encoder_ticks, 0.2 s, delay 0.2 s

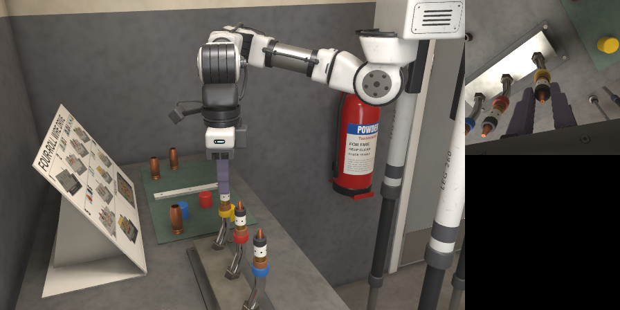R joints 26 101 -84 118 -78 90 93, 589 237 174, 0 0 -100, 0 -100 0, 21. Torso joints 662. Base. Camera 534 868 494, 5 -92 -38, -100 -5 -3
2345,3193,1094,3395,1162,3075,3106,21,662,0,0,2048

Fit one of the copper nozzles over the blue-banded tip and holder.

2345,3202,1107,3391,1176,3083,3104,30,662,0,0,2048
